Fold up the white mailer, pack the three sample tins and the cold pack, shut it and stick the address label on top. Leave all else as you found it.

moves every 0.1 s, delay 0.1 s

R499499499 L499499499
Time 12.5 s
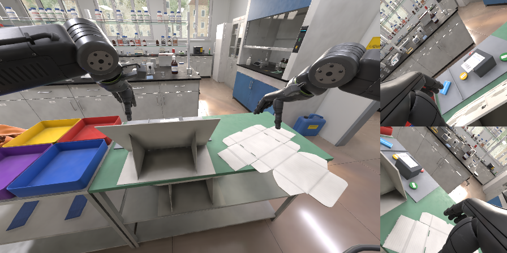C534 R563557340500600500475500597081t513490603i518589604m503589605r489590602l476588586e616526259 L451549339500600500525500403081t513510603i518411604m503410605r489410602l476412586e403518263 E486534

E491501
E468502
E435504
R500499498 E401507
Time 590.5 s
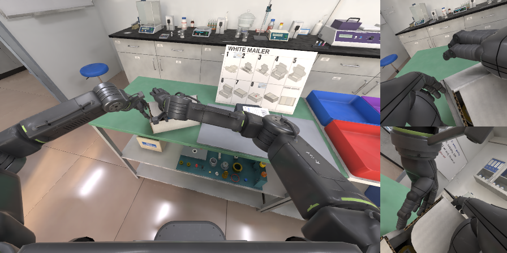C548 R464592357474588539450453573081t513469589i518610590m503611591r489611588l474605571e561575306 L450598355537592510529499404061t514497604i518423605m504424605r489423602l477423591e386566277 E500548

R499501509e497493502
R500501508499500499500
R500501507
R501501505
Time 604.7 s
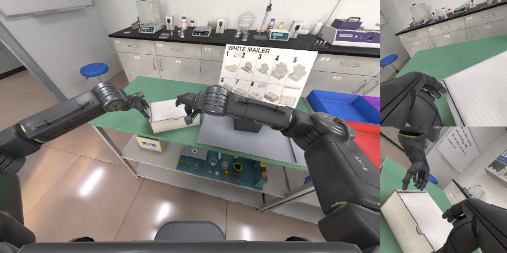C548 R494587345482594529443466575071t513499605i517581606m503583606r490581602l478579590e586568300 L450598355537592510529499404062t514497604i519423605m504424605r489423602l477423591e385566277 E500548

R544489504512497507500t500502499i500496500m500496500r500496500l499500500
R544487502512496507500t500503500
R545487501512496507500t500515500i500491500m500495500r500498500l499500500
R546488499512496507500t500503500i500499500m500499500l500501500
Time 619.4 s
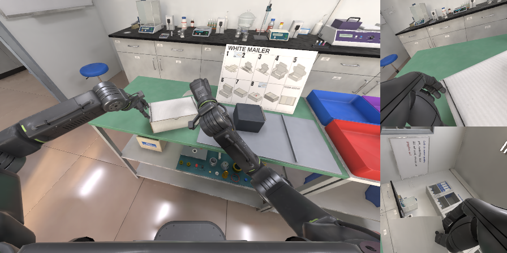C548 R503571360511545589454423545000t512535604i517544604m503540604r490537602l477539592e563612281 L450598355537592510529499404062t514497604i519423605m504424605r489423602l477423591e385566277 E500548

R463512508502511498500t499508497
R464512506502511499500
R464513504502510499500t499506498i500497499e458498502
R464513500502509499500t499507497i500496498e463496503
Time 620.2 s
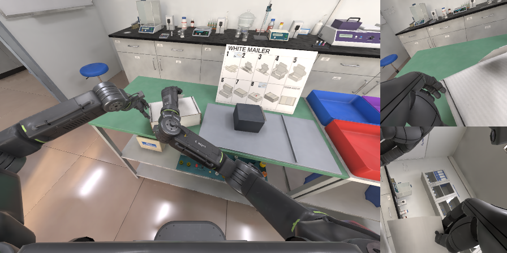C548 R482578361531541586462422550000t512535603i518544604m503540604r490537602l477539592e543608286 L450598355537592510529499404062t514498604i519423605m504424605r489423602l477423591e386566277 E500548

R494503499
hold
Rt498504499i500498500m501497499
hold
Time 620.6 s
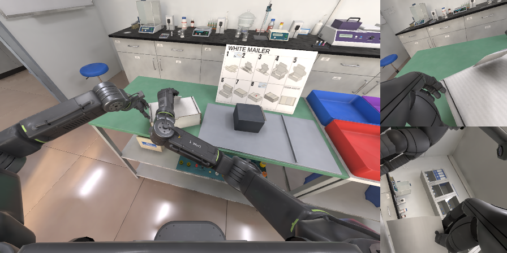C548 R479579360532540586462422551000t512535604i518544604m503540604r490537602l477539592e541606288 L450598355537592510529499404062t514498604i519423605m504424605r489423602l477423591e386566277 E500548

hold
Rt499505498i499497499
hold
R503501501
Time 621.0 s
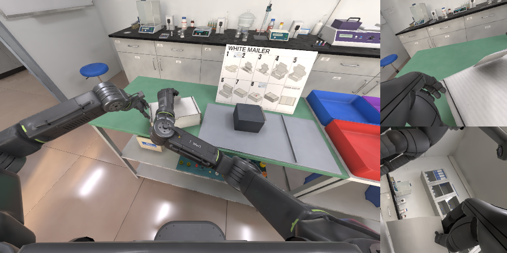C548 R479579360532540586462422551000t512535604i517544605m504540605r490537602l477539592e541606288 L450598355537592510529499404062t514498604i519423605m504424605r489423602l477423591e386566277 E500548

hold
hold
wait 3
R501501500500499500500
R500501499501497500500
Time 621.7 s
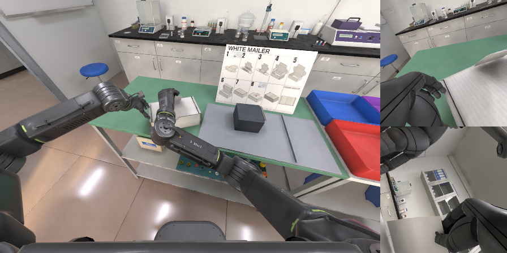C548 R480580360532540586462422551000t512535604i517544605m504540605r490537602l477539592e542606288 L450598355537592510529499404062t514498604i519423605m504424605r489423602l477423591e386566277 E500548

R500502499502496499500
R499502499502495499500
R500502500503495499500
R500502500503495499500
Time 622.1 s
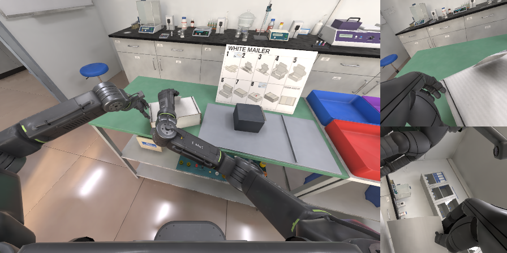C548 R479580360529538588459422547000t512535604i517544605m504540605r490537602l477539592e544607287 L450598355537592510529499404062t514498604i519423605m504424605r489423602l477423591e386566277 E500548

R501502500503495499500
R501503500502496499500
R501505501502497499500
R501506501
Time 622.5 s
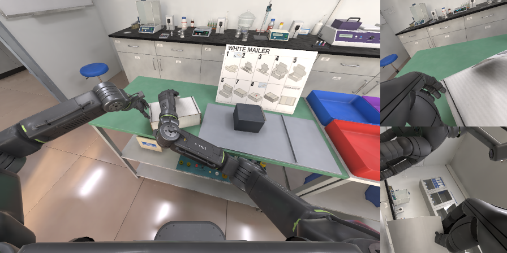C548 R479580360525535590456421543000t512535604i517544605m504540605r490537602l477539592e547607287 L450598355537592510529499404062t514497604i519423605m504424605r489423602l477423591e386566277 E500548

R501507500
R502507499
R502507498
R502506497
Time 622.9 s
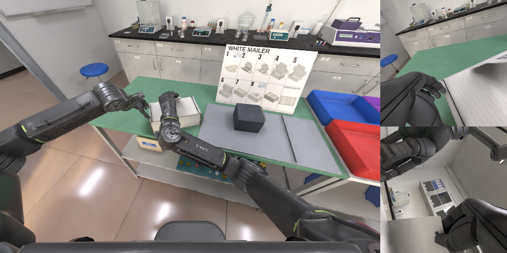C548 R479582359524534591455421541000t512535604i517544605m504540605r490537602l477539592e548608286 L450598355537592510529499404062t514498604i519423605m504424605r489423602l477423591e386566277 E500548

R502506496
R502505496
R502506496
R502506496
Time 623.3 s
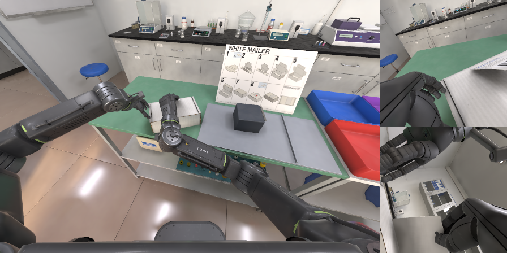C548 R479584358524534591455421541000t512535604i517544605m504540605r490537602l477539592e549609285 L450598355537592510529499404062t514497604i519423605m504424605r489423602l477423591e386566277 E500548

R503507496
R503506496
R502507497e504501499
R501507497
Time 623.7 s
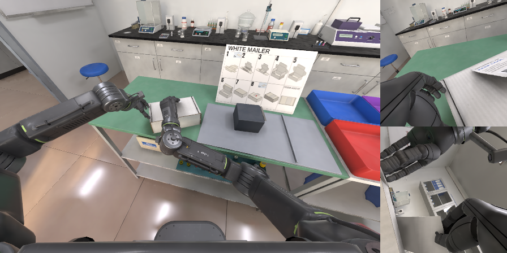C548 R480586356524534591455421541000t512535604i517544605m504540605r490537602l477539592e550611284 L450598355537592510529499404062t514497604i519423605m504424605r489423602l477423591e386566277 E500548

R501507497
R501507498
R502507498
R502508499
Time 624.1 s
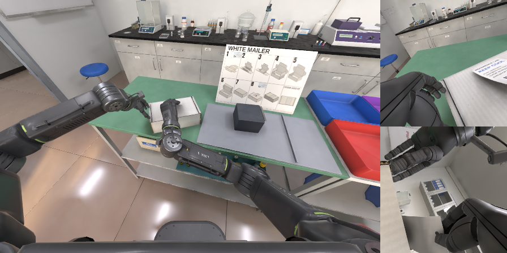C548 R480588355524534591455421541000t512535604i517544605m504540605r490537602l477539592e550611284 L450598355537592510529499404062t514497604i519423605m504424605r489423602l477423591e386566277 E500548

R501508499
R501508499
R501507499
R501507499
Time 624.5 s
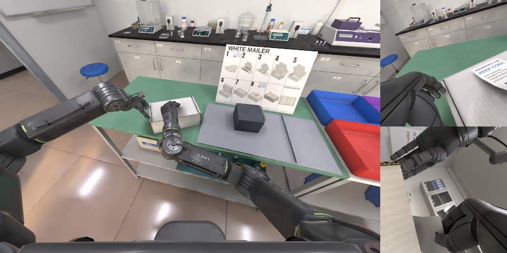C548 R480591354524534591455421541000t512535604i517544605m504540605r490537602l477539592e551612282 L450598355537592510529499404062t514498604i519423605m504424605r489423602l477423591e386566277 E500548

R501508499
R501508500
R501508500
R501507500
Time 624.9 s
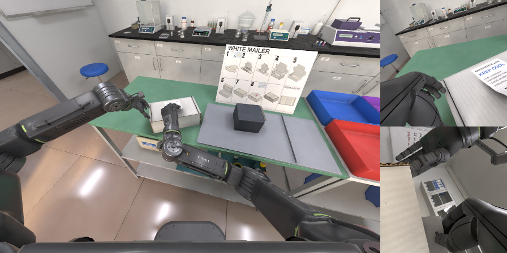C548 R480593354524534591455421541000t512535604i517544605m504540605r490537602l477539592e551613282 L450598355537592510529499404062t514497604i519423605m504424605r489423602l477423591e386566277 E500548

R501506500
hold
hold
hold
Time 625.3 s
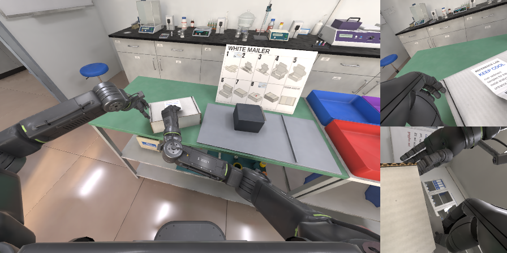C548 R480595354524534591455421541000t512535604i517544605m504540605r490537602l477539592e551613281 L450598355537592510529499404062t514497604i519423605m504424605r489423602l477423591e386566277 E500548

R500499501t500504499m500498499
R500498502t500501500i500499500m500499500
R499497503t500499500i500501500m500501500r500501500
R499497502
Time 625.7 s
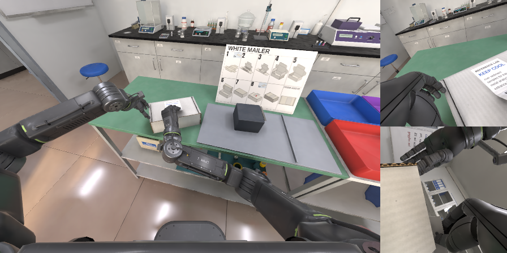C548 R480594354524534591455421541000t512534604i517544605m504540605r490537602l477539592e551613281 L450598355537592510529499404062t514497604i519423605m504424605r489423602l477423591e385566277 E500548

R499498501l500501500
R500499500t500499500i500502500m500502500r500502500l500503500
R501500498t501496500i500505500m500505500r500505500l499506501
R501500497t501491500i500508500m500511500r500511501l499514501
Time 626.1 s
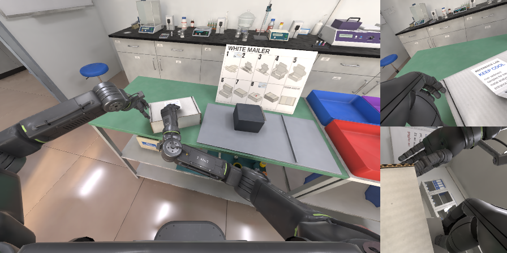C548 R480594354524534591455421541000t511533604i517545605m504541605r490538602l477540592e550613282 L450598355537592510529499404062t514497604i519423605m504424605r489423602l477423591e385566277 E500548

R502500496t502490499r500514501l500512500
R502500497t501491500r500510500
Rr500505500l501504499
Rt498496500m500501500
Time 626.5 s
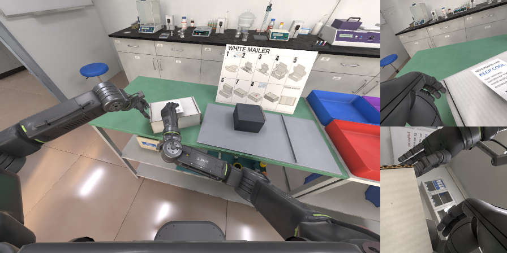C548 R480594353524534591455421541016t515524604i517552605m504551605r490552602l476553592e551613281 L450598355537592510529499404062t514498604i519423605m504424605r489423602l477423591e386566277 E500548

hold
Rt497498500
Rt496499500i501500500
hold
L503510499
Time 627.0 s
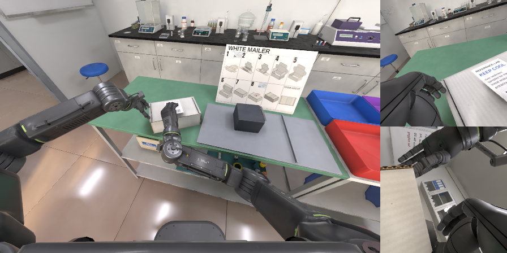C548 R480594353524534591455421541018t514522604i518553605m504552605r490553602l477555592e551613281 L450598355537592510529499404062t514498604i519423605m504424605r489423602l477423591e386566277 E500548

R501500501t497500501 L501507499
R500500502t497500501 L501502499
Rt500503500 L500496499
Rt501504500 L500490499
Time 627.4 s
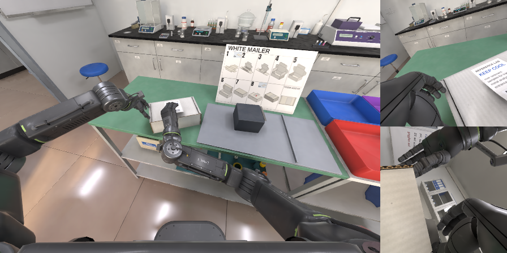C548 R480594353524534591455421541018t511522605i518553605m504552605r490553602l477555592e551613281 L450598355537592510529499404062t514497604i519423605m504424605r489423602l477423591e385566276 E500548

Rt502503500 L500484499500502501500
Rt501502500 L502482499500505502500
L504485500501511503500i500501500m500501500l500499500
L507489503501515504500t500497500i500499500r500502500l500501500
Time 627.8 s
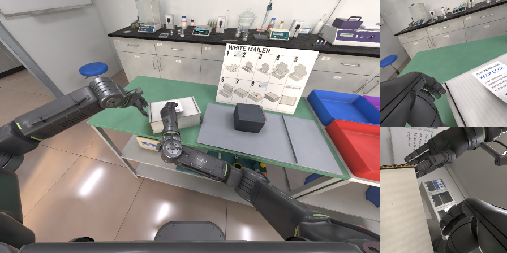C548 R480593352524534591455421541014t512525604i518553605m504552605r490553602l477555592e551613280 L450593354536593508526499404060t512497604i517424606m504424605r489423602l477423591e386564276 E500548

L509492506502518504500t500494500i500501500
L512493509502519505500t500498500m500502500l500502501
L514493511502519505500t500497500i500501500m500501500r500502500
L516494511502519505500t500495500i500502500m500502500r500503500l500502501
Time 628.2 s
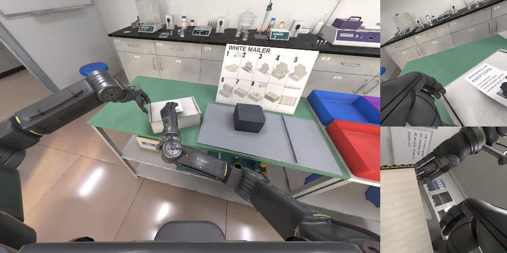C548 R480594352524534591455421541014t512526604i518553605m504552605r490553602l477555592e551613280 L452591356533594504509501400056t513493604i517425606m504425605r489425602l477424591e387563278 E500548

L517495511502518505500t500500501i500504500m500503500l500502500
L518496511503518504500t500501500m500504500r500502500l500502500
L518497511503518504500t500499500i500499500m500501500
L518498510502519505500t500494500i500499500r500502500l500502500
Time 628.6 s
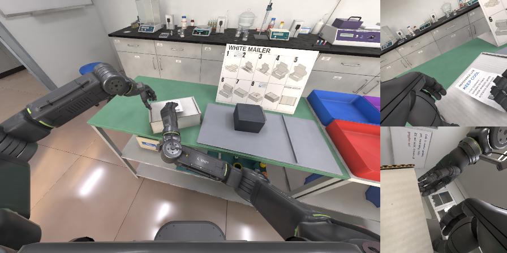C548 R480594352524534591455421542014t512526604i518553605m504552605r490553602l477555592e551613280 L457589360527596499487503401051t512492605i517428606m504428605r489428602l477427592e391563283 E500548

L518498509502519505500t501500500m500501500
L518499508502519505500t500497500i500503500m500502500r500503500l500502500
L518500507502519505500t500501500i500501500
L517500507502519505500t500499500i500504500m500504500r500503500l500502500e517497514
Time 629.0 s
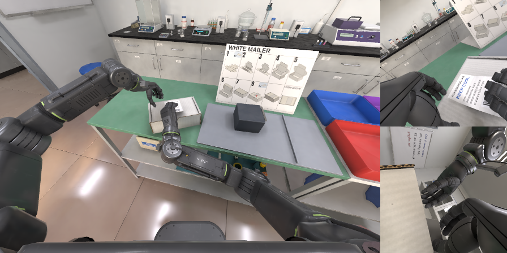C548 R480594352524534591455421542014t512526604i518553605m504552605r490553602l477555592e551613280 L463589364521598495463503407047t513489605i517428606m504430605r489431602l477429592e398563289 E500548

L518501506503519505500i500504500
L518501506503519505500t500498500m500504500r500502500l500502500
L518502505502519505500t500499500i500500499m500501500
L518502505502519505500t500495500i500501500m500501500r500502500l500502500
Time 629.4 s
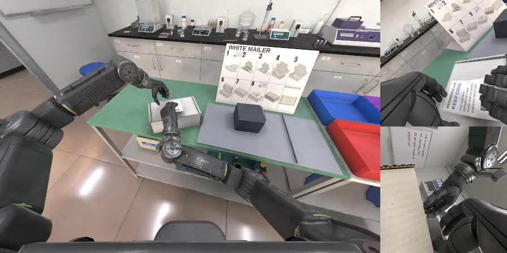C548 R480593352524534591455421541014t512526604i518553605m504552605r490553602l477555592e551613280 L468589366514599494443503418042t513488605i517432606m504434605r489433602l477432592e404562294 E500548

L519502505502519505500t500499500i500502500m500502500
L519504504502518504500t500499500i500502500m500501500r500502500l500502500
L518506503502517504500t500496500i500503500m500502500
L515508501502515504500t499500500i500501500m499500500
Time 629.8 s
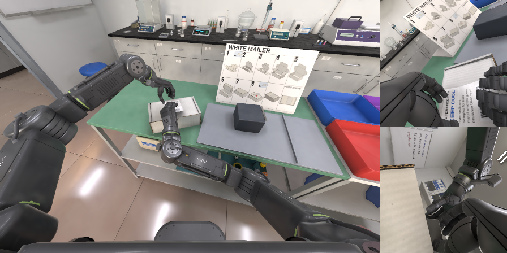C548 R479593352524534591455421542014t512526604i518553605m504552605r490553602l477555592e550613280 L474591368507600493426500432039t513486605i517434605m504435605r489435602l477434592e411562298 E500548

R501499499 L512508500502512503500t500496499i500502500m500502500r500501500l500501500
L508507499t500501500i500502500m500501500
L505504499501504501500
hold
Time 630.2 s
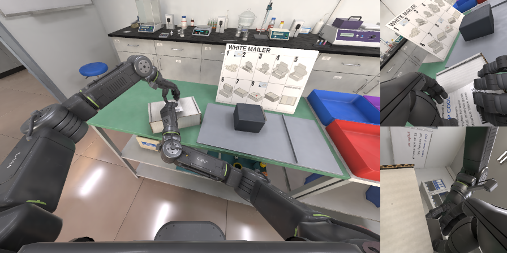C548 R480593352524534591455421541014t512526604i518553605m504552605r490553602l477555592e550613280 L477593369503600494418499442034t513483604i517436605m503437605r489436602l477435592e414563300 E500548

hold
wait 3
R501499498
R501498497
hold
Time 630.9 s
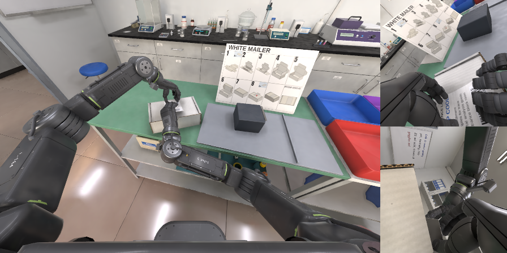C548 R480593352524534591455421541014t512526604i518553605m504552605r490553602l477555592e551613280 L478594369503600495418499443035t513485605i517437605m503437605r489436602l477435592e414563300 E500548

hold
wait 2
L501503499
L501508499
L500512499
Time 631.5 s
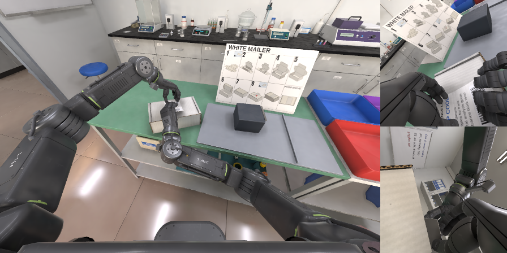C548 R480593352524534591455421541014t512526604i518553605m504552605r490553602l477555592e551613280 L478594369503600495418499443035t513485605i517437605m503437605r489436602l477435592e414563300 E500548

L500513499
L500511499
L500510499
L500507499
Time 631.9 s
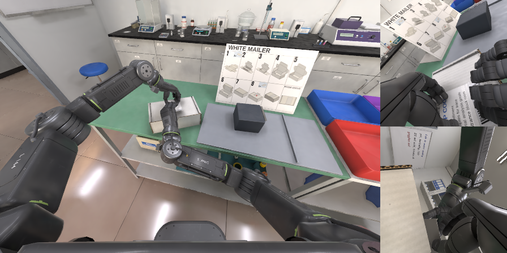C548 R480593352524534591455421541014t512526604i518553605m504552605r490553602l477555592e550613280 L478597369503600495418500443035t513485605i517437605m503437604r489436602l477435592e414565300 E500548

L500506499
R500500501 L500505499
Lm500500502
L500504499
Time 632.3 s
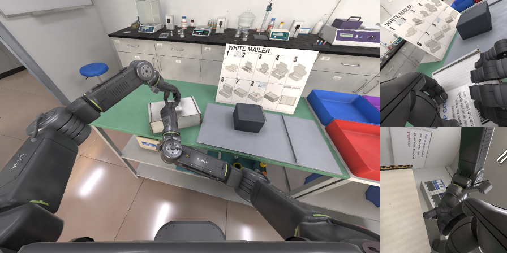C548 R480593352524534591455421541014t512526604i518553605m504552605r490553602l477555592e550613280 L478597369503600495418500443035t513485605i517437605m503437604r489436602l477435592e414565300 E500548

Li501500500m500499502
hold
Li501499500
Li500499500m500498502
hold
Li499500500
Lm500497503
hold
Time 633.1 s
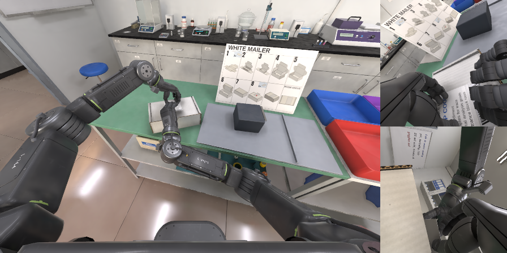C548 R479593352524534591455421541014t512526604i518553605m504552605r490553602l477555592e550613280 L478597369503600496418500443035t513485605i518436605m504438604r489436602l477435592e414565300 E500548

hold
hold
R501499498 L500504499
R501499497 Lm499496502
R502499495
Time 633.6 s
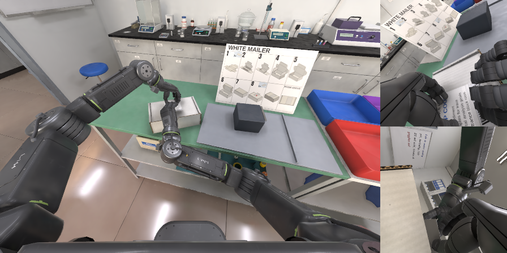C548 R479593352524534591455421541014t512526604i518553605m504552605r490553602l477555592e550613280 L478596369503600496418500443035t513485605i517437605m504438605r489436602l477435592e414565300 E500548

R502498494
R502498494
R502499494 Lm500495502
R502499494
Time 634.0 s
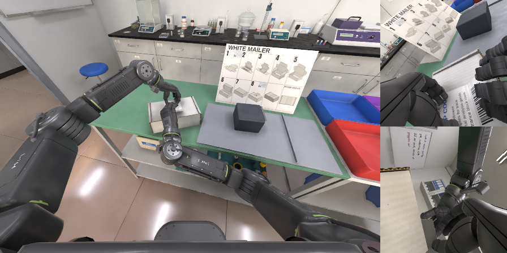C548 R480592350524534591455421541014t512526604i518553605m504552605r490553602l477555592e551614279 L478596369503600496418500443035t513485605i517437605m503438605r489436602l477435592e414565300 E500548

R502499493e503499500
R502499493
R502499494 L500504499
R502500494e500504494
